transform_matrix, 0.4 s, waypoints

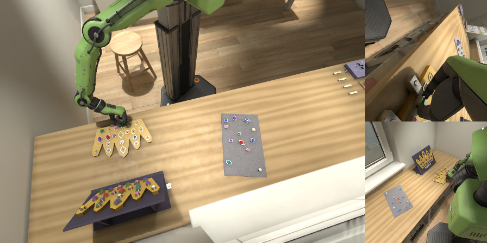R 95 -612 28, 44 -24 -86, 44 90 -3, 5, tips 14 32 124, 15 59 126, 6 44 66, -10 42 58. Base. Camera 579 -661 882, -29 30 -91, 71 71 0
matrix: -0.785 0.437 0.440 0.095 0.365 0.899 -0.242 -0.612 -0.501 -0.029 -0.865 0.028; gripper: 0.005; thumb: 0.014 0.032 0.124; index: 0.015 0.059 0.126; middle: 0.006 0.044 0.066; ring: -0.010 0.042 0.058
base: 0.000 0.000 0.000

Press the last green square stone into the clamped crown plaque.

matrix: -0.783 0.445 0.435 0.095 0.380 0.896 -0.231 -0.614 -0.493 -0.015 -0.870 0.030; gripper: 0.000; thumb: 0.017 0.042 0.121; index: 0.018 0.049 0.123; middle: 0.006 0.045 0.064; ring: -0.010 0.043 0.056
